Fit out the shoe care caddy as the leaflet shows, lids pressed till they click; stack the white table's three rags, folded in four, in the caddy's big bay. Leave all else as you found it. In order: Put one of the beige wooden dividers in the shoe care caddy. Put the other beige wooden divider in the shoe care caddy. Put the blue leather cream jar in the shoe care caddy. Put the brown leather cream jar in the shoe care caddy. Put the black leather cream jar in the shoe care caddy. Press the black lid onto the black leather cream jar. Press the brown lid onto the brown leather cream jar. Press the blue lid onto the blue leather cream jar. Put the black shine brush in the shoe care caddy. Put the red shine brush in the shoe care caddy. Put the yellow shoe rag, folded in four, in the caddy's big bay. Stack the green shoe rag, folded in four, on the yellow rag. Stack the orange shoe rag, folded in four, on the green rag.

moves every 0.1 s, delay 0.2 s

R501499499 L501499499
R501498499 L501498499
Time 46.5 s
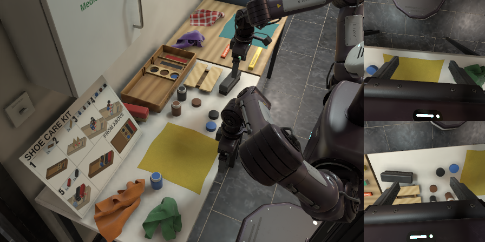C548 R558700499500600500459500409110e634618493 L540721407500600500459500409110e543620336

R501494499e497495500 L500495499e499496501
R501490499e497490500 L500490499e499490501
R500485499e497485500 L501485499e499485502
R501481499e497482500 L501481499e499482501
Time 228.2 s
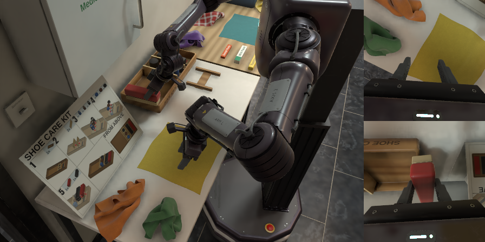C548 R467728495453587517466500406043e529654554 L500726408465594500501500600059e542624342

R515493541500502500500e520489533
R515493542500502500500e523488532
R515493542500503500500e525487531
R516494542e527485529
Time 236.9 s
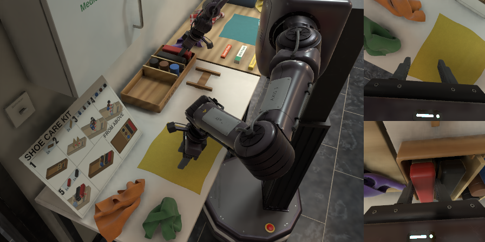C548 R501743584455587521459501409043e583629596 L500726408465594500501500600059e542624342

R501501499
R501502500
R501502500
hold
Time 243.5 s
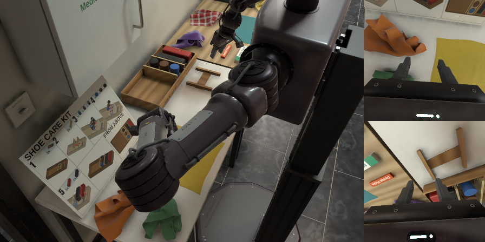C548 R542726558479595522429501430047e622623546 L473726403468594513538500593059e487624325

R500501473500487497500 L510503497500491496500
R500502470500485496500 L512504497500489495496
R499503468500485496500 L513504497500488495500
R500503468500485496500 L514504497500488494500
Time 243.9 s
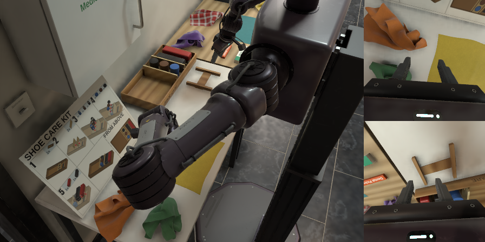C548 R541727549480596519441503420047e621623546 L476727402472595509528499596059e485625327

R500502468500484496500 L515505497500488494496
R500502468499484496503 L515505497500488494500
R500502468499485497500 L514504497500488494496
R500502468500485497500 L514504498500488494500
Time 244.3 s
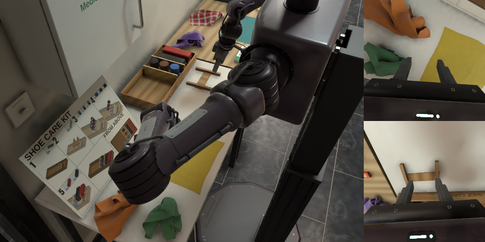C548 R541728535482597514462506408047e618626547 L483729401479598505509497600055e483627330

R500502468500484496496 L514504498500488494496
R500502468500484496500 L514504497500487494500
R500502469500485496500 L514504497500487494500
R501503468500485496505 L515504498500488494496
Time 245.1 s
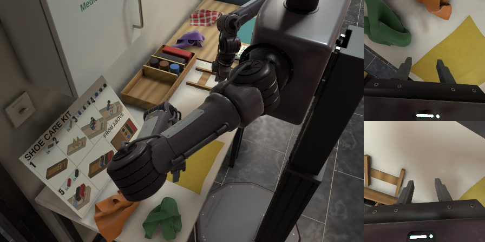C548 R540731507489599506511507401045e605637548 L495733399496600500470499595054e481631334

R501504472500486498500 L510505499500489499496
R501506474500487498503 L510505499500489500500
R500507475500487498500 L510506499500489500500e498503503
R500507476500487499500 L509506499500489500500e498503504
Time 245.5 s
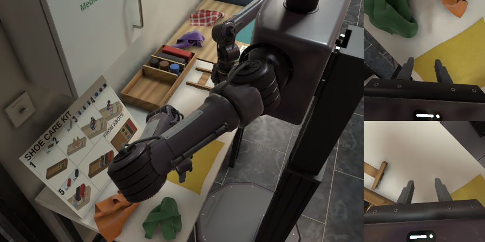C548 R540733494492600503533505406045e595643546 L499736399500600500454500589045e481632334

R500507476500487499500 L508505499500489500500
R500507476500488499503 L509505498500490500497
R500507475500488499503e474508491 L509506499500490500500
R501507476500487498497e470504491 L509506499500489500500
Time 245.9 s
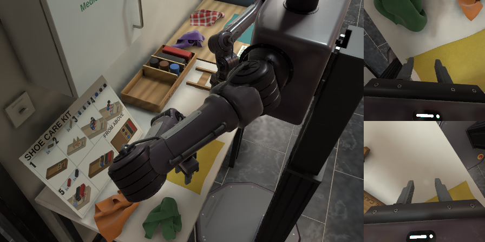C548 R540736483494600501551505414045e586650543 L503739398500600500439500579042e481634335

R500507477500487499500e473505488 L509505499500489500500
R500507476500487499500e473505487 L509505499500489500500
R500507476500488499500e470503486 L509506499500489500500
R500507476500488499500e470501485 L508506499500490501503
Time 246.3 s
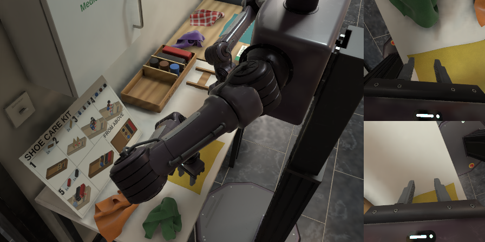C548 R540740473496600501567503426042e574653539 L506741398500600500427500568042e481636336

R501507476500487499500e474503484 L509505499500490500500
R501507476500487499500e478506482 L509505499501489500500
R501507476500487498503e476504481 L509505500501489500500
R501506477500488498500e474500481 L509505499500490500496
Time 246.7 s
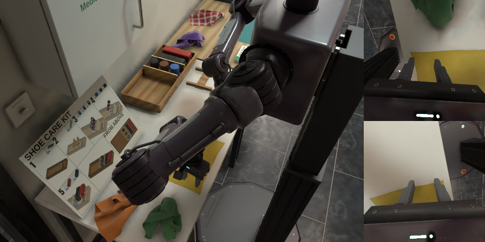C548 R539743462497600500581502441042e561655532 L510744397500600500417500555042e482639336

R500506481500490499500e480501483 L507504499500492500500
R500505485500492500500e487503486 L506502500500494500500
R501502490500494500503 L504501501
R502501496500497500495 L502500501500499500500
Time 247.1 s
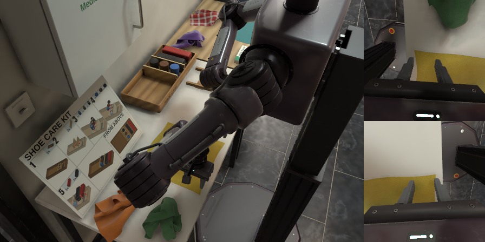C548 R539746452500600500590501456045e551656523 L513746397500600500410500543045e483641336

hold
R501500500
hold
R501499500 L501500500500500500503
hold
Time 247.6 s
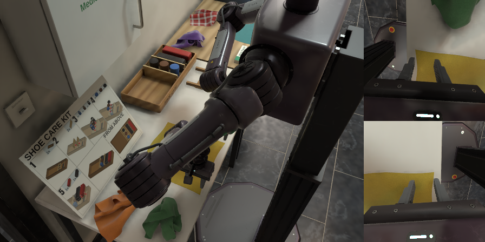C548 R539747450500600500591500459040e549657521 L513747397500600500409500541041e483641336

L502499500
hold
L501499500500500501496
hold
hold
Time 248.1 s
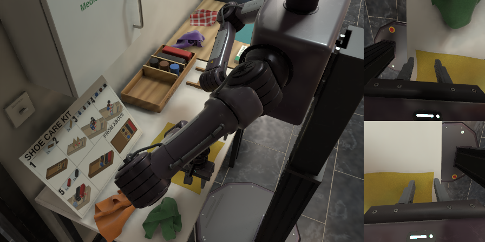C548 R539747450500600500591500459040e549657521 L514747397500600500409500541044e483641336

hold
hold
R501500501
R502500502
R502500501
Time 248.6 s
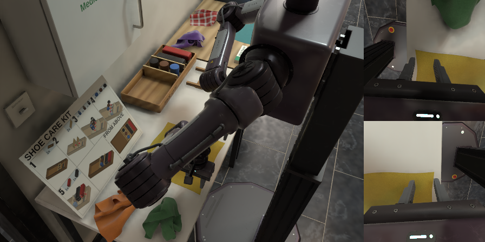C548 R539747450500600500591500459040e549657521 L513747397500600500409500541040e483641336

hold
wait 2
R501501500 L501502501
R501504500 L501504501
R500509500 L500508501
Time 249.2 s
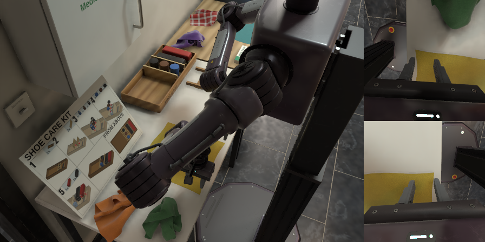C548 R539747451500600500591500459040e549657521 L513747397500600500409500541040e483641336

R499513499 L499513501
R499515499 L499515501
R500514499 L498514501
R501510500 L499510501
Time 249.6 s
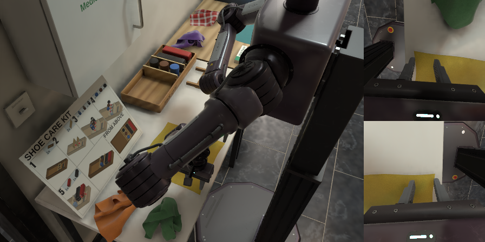C548 R539751450500600500591500459040e550658520 L513751397500600500409500541040e483643337

R500505500 L501505501
hold
R501500500 L501500500
hold
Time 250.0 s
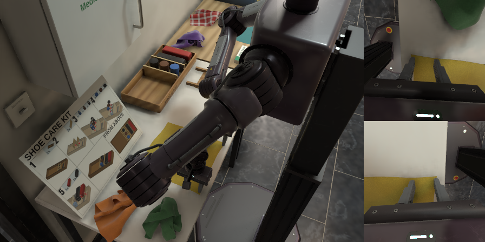C548 R538755450500600500591500459040e551660519 L512755398500600500409500541040e483645339

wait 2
R501501501
R501502501 L501500500
R501502500 L501501500
R501503500
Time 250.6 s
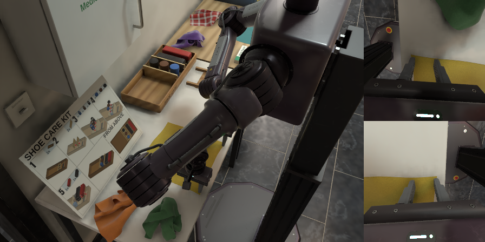C548 R538756450500600500591500459040e551660519 L512756398500600500409500541040e483645339

R501503500 L501500501
R501504500 L501501501
hold
R501503500
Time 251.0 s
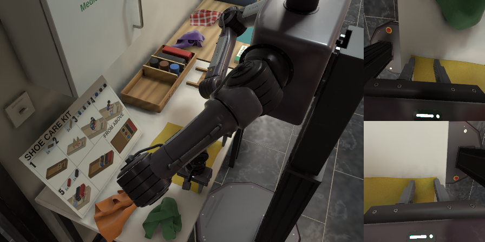C548 R538756450500600500591500459040e551660519 L512756398500600500409499541040e483645339

L501501500
R501502500500500500495 L501501500500500500495
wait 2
R501503500500501500495
L501501500500500500495
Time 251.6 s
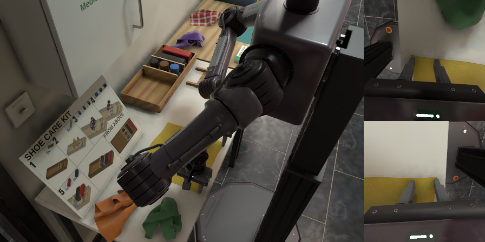C548 R538756450500600500591500460035e551660519 L512756398500600500409500541040e483645339

R502503500500500500497
R502502500
hold
R502503501
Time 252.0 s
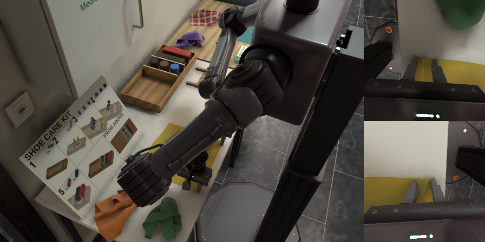C548 R538756450500600500591500459028e551660519 L512756398500600500409500541030e483645339

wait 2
R502503501500500500505
L501502500
hold
L501501500
R502502501500500500505
R502503501500500500497
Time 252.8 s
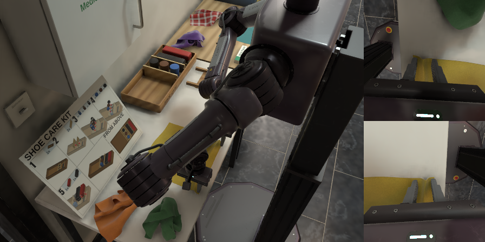C548 R538756450500600500591500459028e551660519 L512756398500600500409500541030e483645339

hold
hold
hold
R501503501
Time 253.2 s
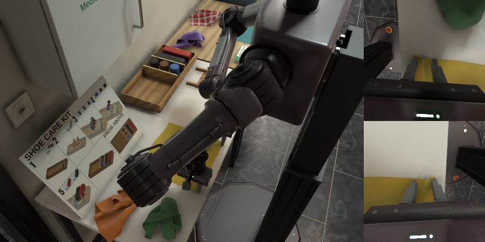C548 R538756450500600500591500459029e551660519 L512756398500600500409500541030e483645339

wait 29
R501502501500500500495 L500501500500500500495
R499503502 L499501501
R497503502 L497501501
R496503503500501500504 L495501502
R495503504500501500504 L494501503499500500504
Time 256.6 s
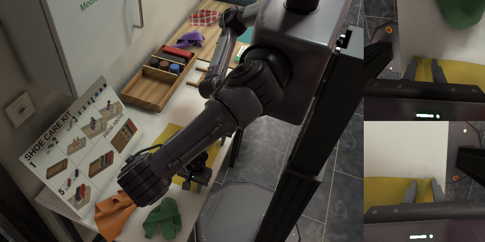C548 R538756450500600500592500460029e551660519 L512756398500600500409500541030e483645339

R495503504500500500504 L494501503499500500504
R496503504500500500504 L495501503500500501504
R496502504500500501504 L495501502500499501504
R496502504501500501504 L495501502500500500504
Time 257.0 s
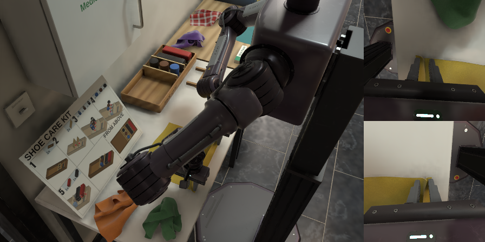C548 R536756451500600500591500459017e551660519 L510756399500600500409501541019e482645340

R497503503501500500504 L497501501500500500504
R499503502500500500504 L499502500500500501504
R500502501500500500504 L500502500500500500504
R501502502500500500504 L500502500500500500504
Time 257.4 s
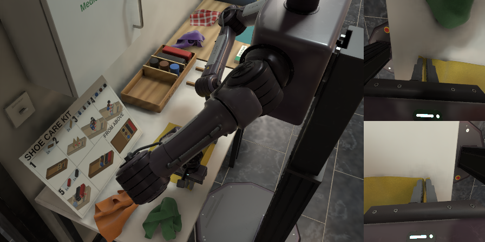C548 R534756452500600500591500459006e550659519 L508756400500600500409500541007e482645340

R501503502 L499502500500500501504
R502503502500500500504
hold
hold
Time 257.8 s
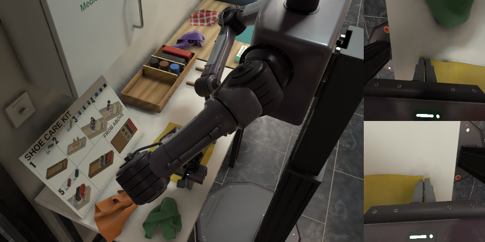C548 R534756451500600500591500459002e550659520 L508756400500600500409500541002e482645340

R502501502 L500501499
R502500502 L499499499
R500494503 L498494500499499500500
R499488503 L498488501
R498484503 L497483501
R496481504 L495481502
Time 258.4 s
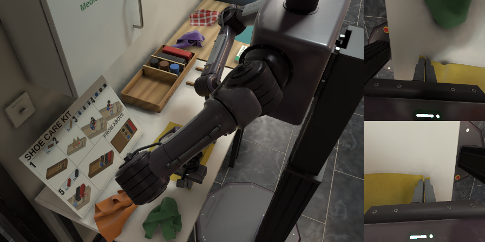C548 R533755452500600500591500460002e550659520 L507755400500600500409500541002e482645340

R493481505 L493481504
R491482505 L492482505
R490483506501501499500e489484502 L489483506
R488485508e485477502 L488484506499500499500
